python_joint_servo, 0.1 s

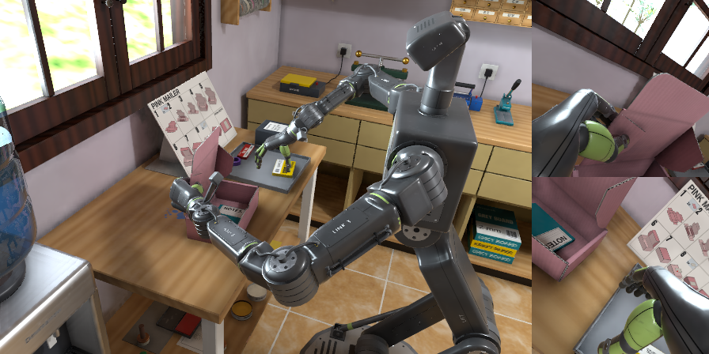R joints 85 63 -103 125 41 -59 71, 453 -217 916, 2 1 -100, 99 13 2, 86, tips 15 -4 124, 21 97 125, 4 97 126, -13 98 122, -27 96 106. L joints 57 46 -73 86 -10 9 146, 602 88 993, 12 -94 -32, -98 -5 -21, 1, tips 14 -40 123, 18 -56 125, 4 -56 124, -13 -55 122, -27 -57 109. Torso joints 439. Base. Camera 141 1022 1644, 22 -83 -52, -96 -29 5
right.servo_j([1.491, 1.096, -1.804, 2.180, 0.718, -1.031, 1.233])
right.gripper.move(0.086)
right.move_thumb(0.015, -0.004, 0.124)
right.move_index(0.021, 0.097, 0.125)
right.move_middle(0.004, 0.097, 0.126)
right.move_ring(-0.013, 0.098, 0.122)
right.move_little(-0.027, 0.096, 0.106)
left.servo_j([0.994, 0.801, -1.274, 1.495, -0.182, 0.148, 2.546])
left.gripper.move(0.001)
left.move_thumb(0.014, -0.040, 0.123)
left.move_index(0.018, -0.056, 0.125)
left.move_middle(0.004, -0.056, 0.124)
left.move_ring(-0.013, -0.055, 0.122)
left.move_little(-0.027, -0.057, 0.109)
torso.move(0.439)
base.move(0.000, 0.000, 0.000)

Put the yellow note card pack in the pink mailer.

right.servo_j([1.476, 1.227, -1.820, 2.143, 0.753, -0.922, 1.103])
right.move_middle(0.004, 0.097, 0.125)
right.move_little(-0.028, 0.096, 0.106)
left.servo_j([0.986, 0.796, -1.271, 1.488, -0.183, 0.150, 2.541])
left.gripper.move(0.000)
left.move_thumb(0.015, -0.065, 0.111)
left.move_index(0.020, -0.039, 0.117)
left.move_middle(0.004, -0.048, 0.120)
left.move_ring(-0.012, -0.049, 0.120)
torso.move(0.441)
